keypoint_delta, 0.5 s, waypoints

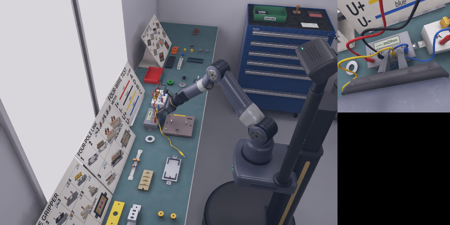R -64 1271 1479, -69 71 14, 20 0 98, 22. Base. Camera 1335, 0 65 76, 100 0 0

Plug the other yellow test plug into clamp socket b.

R529450483515517477529523511 B500500500
